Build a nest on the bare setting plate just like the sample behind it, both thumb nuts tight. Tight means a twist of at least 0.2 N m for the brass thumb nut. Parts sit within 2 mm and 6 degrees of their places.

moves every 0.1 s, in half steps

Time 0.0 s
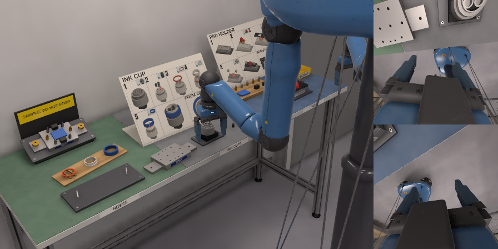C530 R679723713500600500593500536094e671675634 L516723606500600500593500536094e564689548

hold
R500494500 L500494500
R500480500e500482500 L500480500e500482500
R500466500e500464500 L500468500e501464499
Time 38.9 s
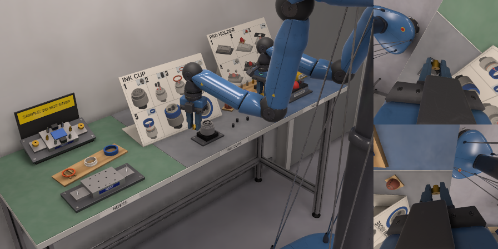C530 R574719677499600500577500436023e643676641 L498718615499600500410499543023e566681580

B511551523
B512555525
B513558526
B513561527
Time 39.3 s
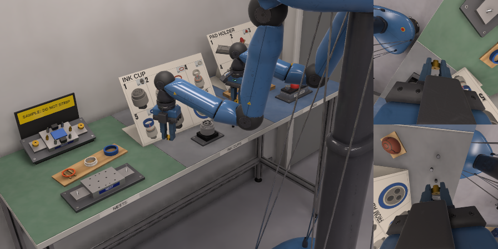C530 R543719664499600500581500442023e616676634 L472718597499600500407499536023e543681567

B513563528
B514565529
B514565529
B513564529
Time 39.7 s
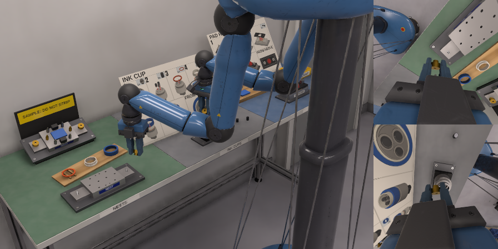C530 R513719649500600500586500448023e584676623 L447718576499600500404499529023e518681550

B513563528
B513561527
B512557526
B512553525
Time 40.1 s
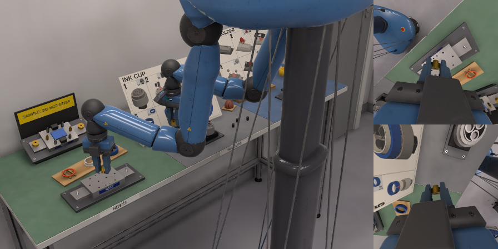C530 R477719626500600500590500457023e554676610 L419719548500600500402500519023e495681531

B511549522
B510544520
B509539517
B507532514
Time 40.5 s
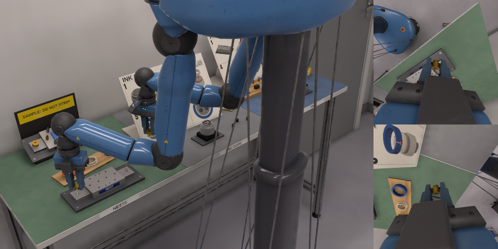C530 R455719610500600500593500462023e533676599 L402719528500600500401500513023e479681516

B506526511
B504519509
B503512506
hold
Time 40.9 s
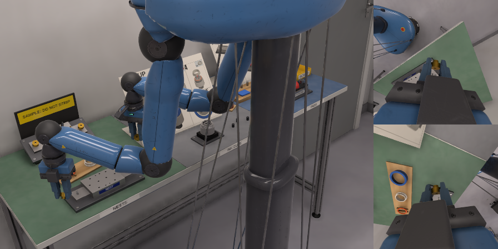C530 R446719602500600500594500465023e524676593 L395719519500600500401500510023e472681509

hold
hold
hold
hold
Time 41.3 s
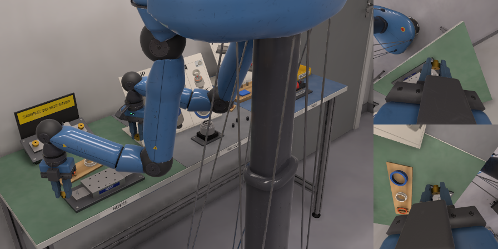C530 R447719603499600500594500465023e524676593 L396718520499600499401499510023e472681509

hold
R496500496492502503500 L497502506510502498500
R494502492481502507500 L497504516521502497500
R494506486475502510500 L499504526527500497500
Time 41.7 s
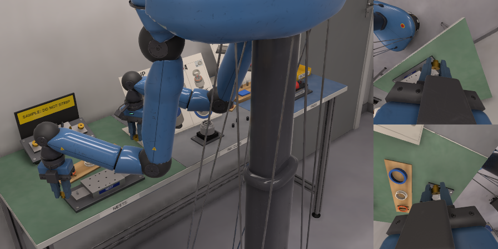C530 R445719602497600493593500464023e525677594 L395719521500600507401500511023e472681509

R490508478471500512500 L502506534531500495500
R485508468470500513500 L502508540532500497500
R484508461470500513500 L504510544532500497500
R482510457471500512500 L504510547531500495500
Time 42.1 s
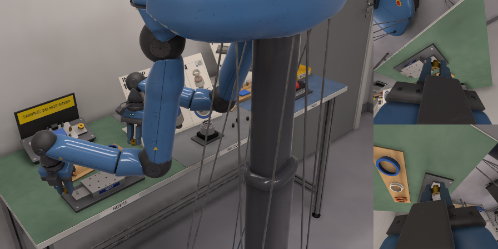C530 R443721595488595471593500464023e527677595 L395721530503595531401500511023e472681508

R480510453471500512500 L504510549532500497500
R480508453470500513500 L507508549532500497500
R483510456471500512500 L508510548531500495500
R486520461479500508500 L507518544524500497500
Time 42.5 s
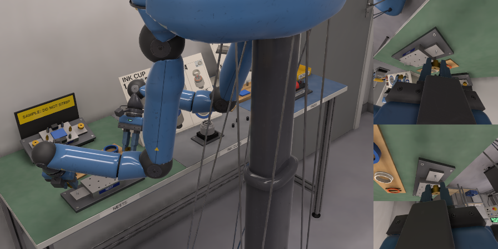C530 R438723585481585451593500464023e527677596 L396723541506585552401500511023e472681508

R488528468488500505500 L505528534514500499500
R492526476495500503500 L503528524
R493522483 L502522515
R497518489 L502516510
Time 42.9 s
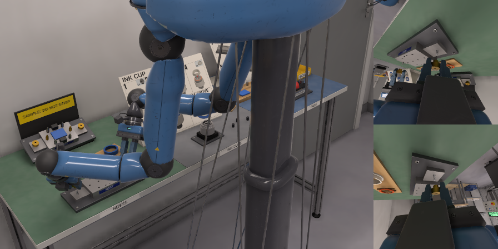C530 R436729579479581446593500464023e527677595 L397729547506582558401500511023e473681508

R498514496 L502514504
R500510500 L501510501
R500506500 L500506500
R500502500
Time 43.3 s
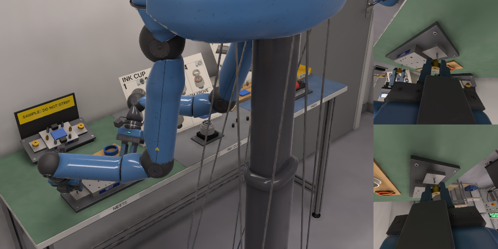C530 R436732579479581446593500464023e526677595 L397732547506582558401500511023e473681508

hold
hold
R500502500 L500502500
R499506499 L497504500
R499506499 L497504500
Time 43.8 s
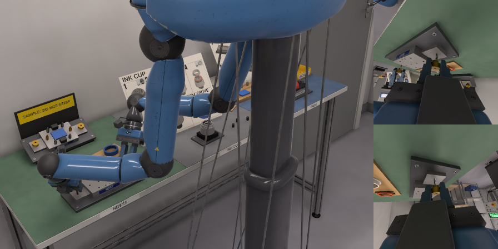C530 R436733579479581446593500464023e526677595 L397732547506582557401500511023e473681508

R500506500 L500506500
R500506500 L500506500
R500506500 L500506500
R501508501 L500508500
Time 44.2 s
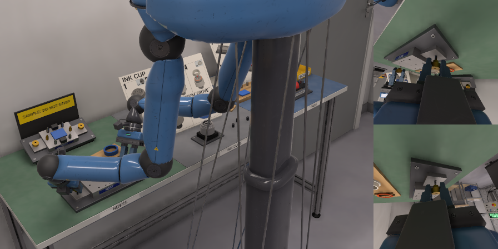C530 R436734578479581446593500464023e526677595 L396734547506582557401500511023e472681508

R503510500 L500508500
L500504500
hold
hold
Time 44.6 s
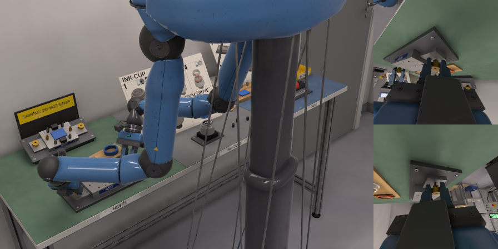C530 R436736578479581446593500464023e526677595 L396735547506582557401500511023e472681508

R500504500 L500504500
R500508500500500500511 L500508500500500500511
L500506500
R501500501
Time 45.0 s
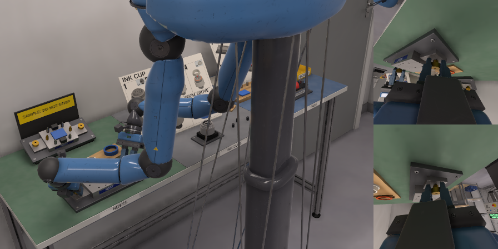C530 R436737578479581446593500464023e526677595 L397736547507582557401500511023e472681508

hold
hold
hold
hold
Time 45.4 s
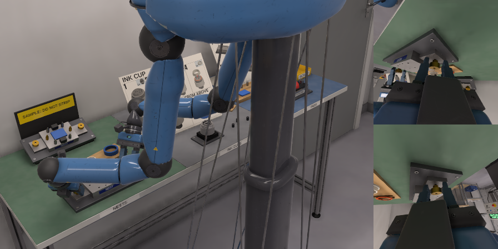C530 R436737578479581446593500464034e526677595 L396736547506582557401500511034e472681508

hold
R500500500501500499500 L503500500499500501500
R500500497512500495500 L503500500487500502500
R500498497525500490500 L500498500473500503500
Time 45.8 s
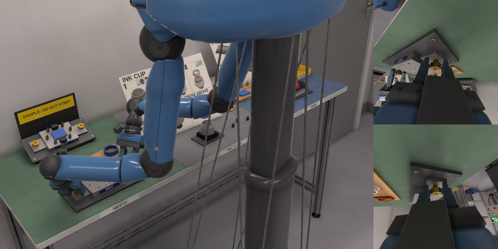C530 R436737578481585451593500464034e525677594 L397736547506585552401500511034e473681509

R499496499529500488500 L499496501469500505500
R500498500529500488500 L499498501469500505500
R500498500529500488500 L500500500468500503500
R500498500530500487500 L500498500468500503500
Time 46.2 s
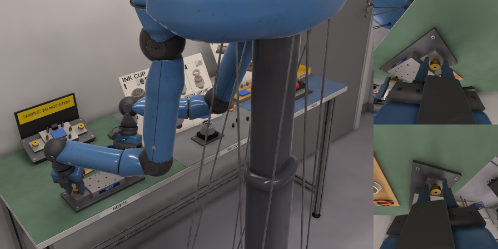C530 R436736578488594469593500464034e522676591 L397736547503595532401500511034e472681510

R499500501532500488500 L500500500469500505500
R500500500531500490500 L500502500469500505500
R503502500529500488500 L500502500468500503500
R501502501528494487500 L500500500470500503500
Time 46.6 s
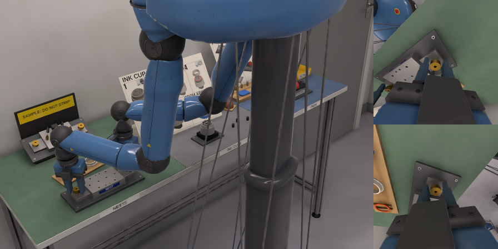C530 R436737578498600495594500465034e518674587 L396736547500600505401500511034e470681513

R500500500518458495500 L500500500482500502500
R499498499506418500500
R501500501501402499500
R501500501500400500500
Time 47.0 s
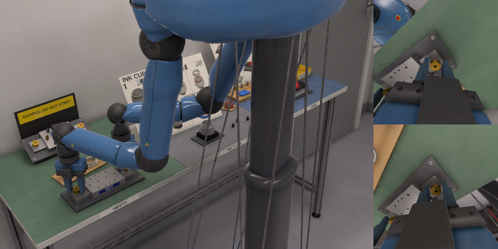C530 R436737579500600500597500524034e515673586 L396737547500600500401500511034e469680514

R501500499500400500500
R501500499500400500500
R500498500500398500500
R500500500500398500500
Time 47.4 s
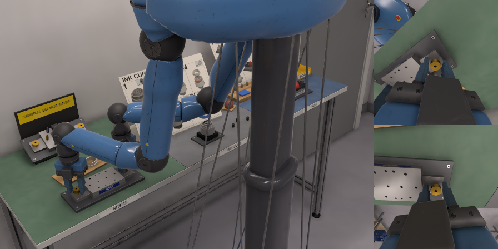C530 R436737578500600500553500585034e515673586 L396737547500600500401500512034e469680514

R500500500500400500500
R500500500500400500500
R500498500500400500500
R500498500500400500500
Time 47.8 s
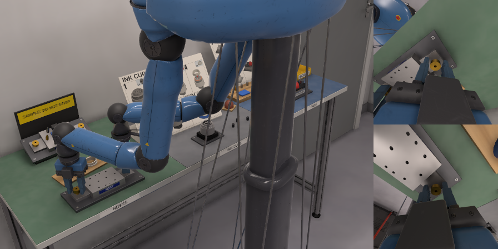C530 R436737578500600500488500599034e515673586 L396737547500600500401500512034e469680514

R500500500500398500500
R501500501500398500500
R501500501500400500500
R501500499501400501500
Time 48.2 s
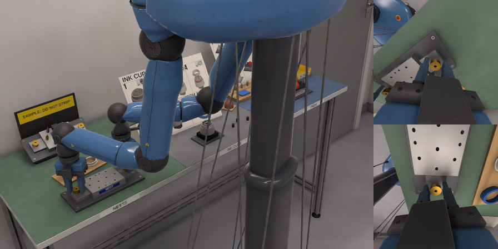C530 R436737579500600500416500555034e515673586 L396737547500600500401500512034e469680514

R501500499501400501500
R500500500500400500500
R500498500500400500500
R500498500500404500500
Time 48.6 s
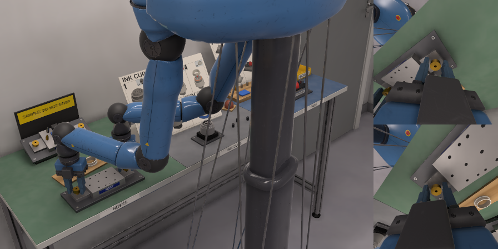C530 R436737578500600500400500491034e515673586 L396737547500600500401500512034e469680514

R500500500500434500500
R500500500500470500500
R500500500500490500500
hold
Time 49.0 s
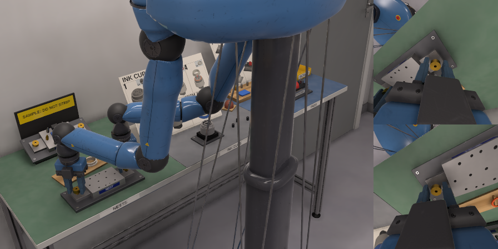C530 R436737578500600500408500460034e515673586 L396737547500600500401500512034e469680514

hold
hold
R500498500500500500466 L501500499500500500466
hold
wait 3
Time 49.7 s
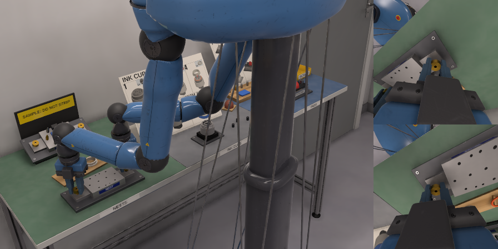C530 R436737578500600500408500460023e515673586 L397737547500600500401500512023e469680514

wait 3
R500502500 L500502500
R500504500500508500500 L500502500500508500500
R500504500500544500500 L500504500500544500500
R500504500500584500500 L500504500500584500500
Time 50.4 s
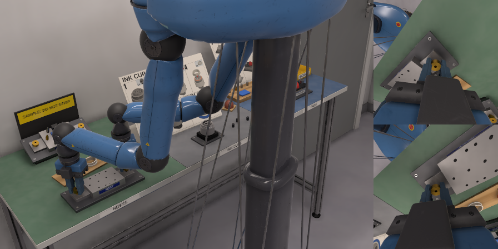C530 R436737578500600500402500482023e515673586 L397737547500600500406500534023e469680514

R500504500500602500500 L500504500500602500500
R500504500500604500500 L500504500500604500500
R500504500500606500500 L500504500500604500500
R500504500500606500500 L500502500500606500500
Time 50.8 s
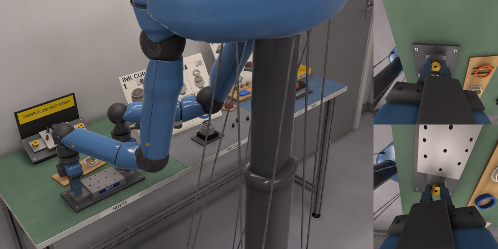C530 R436737578500600500418500557023e515673586 L397737547500600500458500591023e469680514

R500504500500606500500 L500502500499606501500
R500504500500606500500 L500502500499606501500
R500504500500606500500 L500502500500606500500
R500504500500606500500 L500502500500606500500
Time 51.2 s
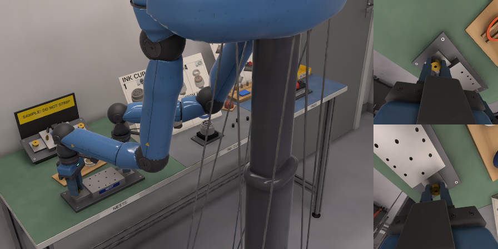C530 R436737578500600500474500597023e515673586 L397737547500600500527500596023e469680514

R500504500500606500500 L500502500499604501500
R500504500500606500500 L500502500499604501500
R500504500500606500500 L500502500499604501500
R500504500500606500500 L500502500499606501500
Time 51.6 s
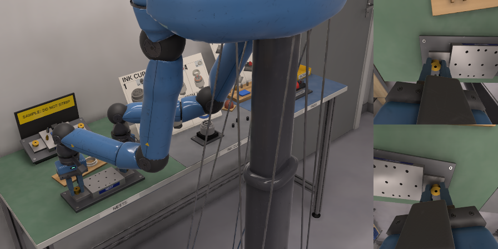C530 R436737578500600500560500580023e515673586 L397737547500600500592500539023e469680514

R500504500500606500500 L500502500499604501500
R500504500500606500500 L500502500499604501500
R500504500499606501500 L500502500499604501500
R500504500499606501500 L500502500499604501500
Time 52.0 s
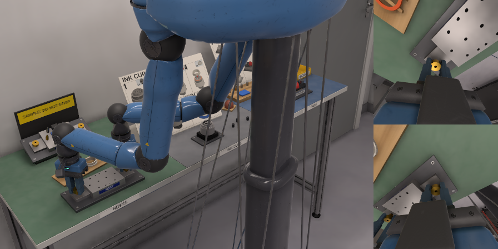C530 R436737578500600500599500512023e515673586 L397737547500600500592500461023e469680514

R500504500500604500500 L500502500500604500500
R500504500500606500500 L500502500500604500500
R500504500499606501500 L500502500499604501500
R500502500499600501500 L500502500500600500500
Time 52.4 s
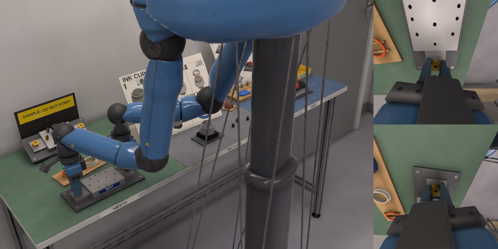C530 R436737578500600500579500438023e515673586 L397737547500600500537500407023e469680514

R500502500500568500500 L500502500500568500500
R500502500500534500510 L500502500501532501510
hold
L500502500500502500500
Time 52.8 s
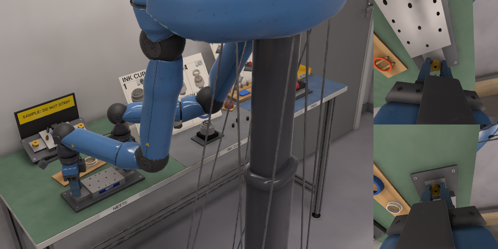C530 R436737578500600500562500421023e515673586 L397737547500600500514500401033e469680514

hold
R500502500
hold
hold
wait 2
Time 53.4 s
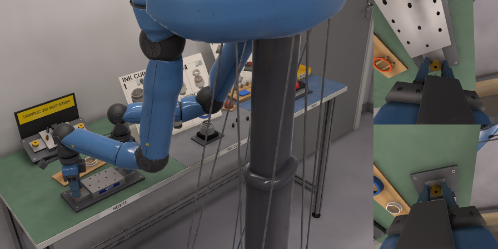C530 R436737578500600500562500421033e515673586 L397737547500600500514500401033e469680514

R500500500500454500500 L500500500500454500500
R500500500500408500500 L500500500500408500500
R500500500500392500500 L500500500500392500500
R500500500500392500500 L500498500500390500500
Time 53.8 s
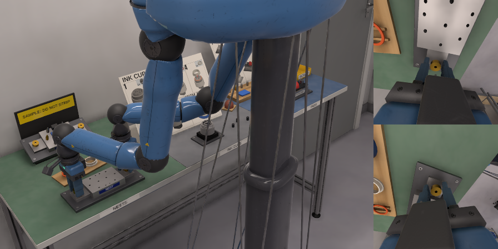C530 R436737579500600500597500475033e515673586 L397737547500600500572500431033e469680514

R501500499500392500500 L500498500500390500500
R501498499500390500500 L500500500500390500500
R500498500500390500500 L500500500500392500500
R501500501500392500500 L500500500500392500500
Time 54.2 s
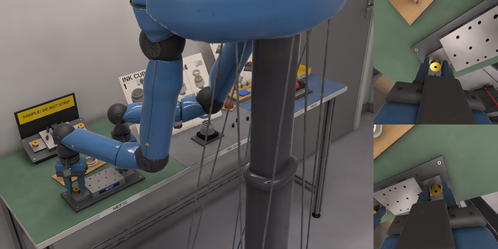C530 R436737578500600500583500555033e515673586 L397737547500600500600500507033e469680514

R501500501500392500500 L500500500500390500500
R500500500500390500500 L503500500500390500500
R500500500500390500500 L503498500500392500500
R500500500500390500500 L500498500500392500500
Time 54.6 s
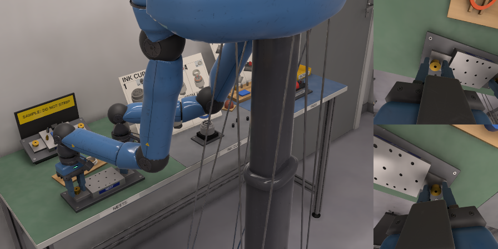C530 R436737579500600500514500599033e515673586 L397737547500600500562500579033e470680514

R500500500500392500500 L500500500501390501500
R500500500500392500500 L500500500501390501500
R500500500500390500500 L500500500501392499500
R500498500501390501500 L500500500501390499500
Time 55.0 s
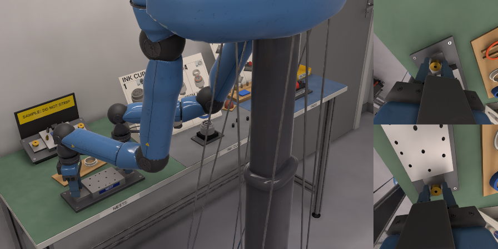C530 R436737579500600499436500577033e515673586 L397737547500600500483500599033e469680514

R500498500501392501500 L500500500500390500500
R501500499501392499500 L500498500500392500500
R501500499501390499500 L500498500500392500500
R500500500500390500500 L500500500500390500500
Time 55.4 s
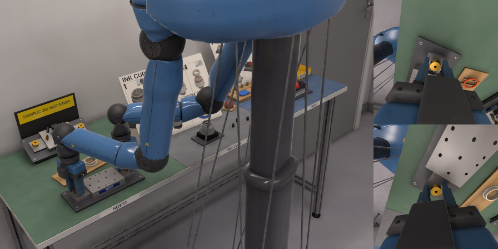C530 R436737578500600500400500504033e515673586 L397737547500600500415500553033e469680514

R500500500500390500500 L501500499500390500500
R500500500500390500500 L500500500501390501500
R500498500500392500500 L500500500501390501500
R500498500500392500500 L500500500500392500500
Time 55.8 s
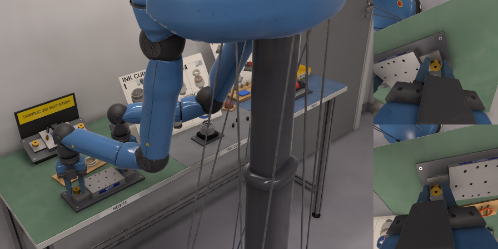C530 R436737578500600500430500429033e515673586 L397737547500600500404500473033e470680514

R500500500500390500500 L500498500500392500500
R500500500500396500500 L501498501500398500500
R500500500499430501500 L503500500500430500500
R500498500499468501500 L501500499500466500500
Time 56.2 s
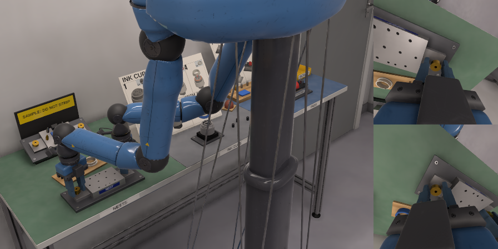C530 R436737578500600500485500401033e515673586 L397737547500600500438500421033e470680514

R501500501500490500500
L500500500500498500500
hold
R500498500500500500467 L500500500500500500467
hold
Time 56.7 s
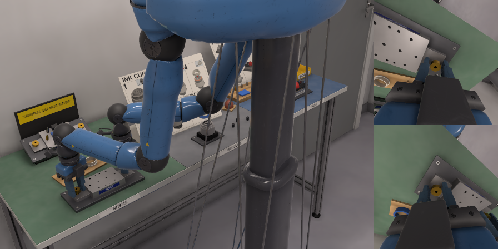C530 R436737579500600500488500401033e515673586 L397737547500600500440500420033e470680514

L500498500
hold
hold
hold
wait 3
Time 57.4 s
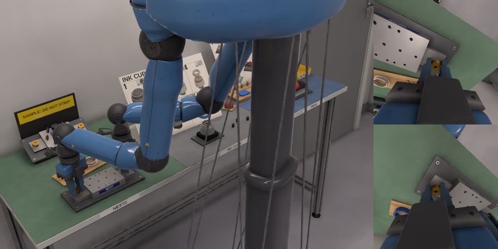C530 R436737578500600500488500401023e515673586 L397737547500600500440500420023e469680514

R500500500500546500500 L500500500500548500500
R500500500500594500500 L500500500500594500500
R500500500500608500500 L500500500500608500500
R500500500500608500500 L500500500500608500500
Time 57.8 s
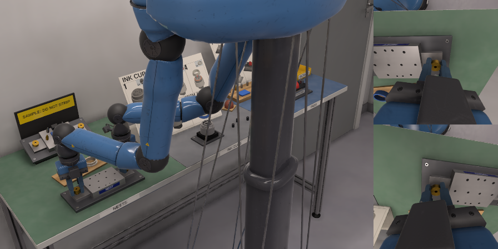C530 R436737578500600500445500416023e515673586 L397737547500600500411500454023e469680514

R500500500500608500500 L500500500500608500500
R500500500500610500500 L500500500500608500500
R500500500500610500500 L500500500500610500500
R500500500500610500500 L500500500500610500500
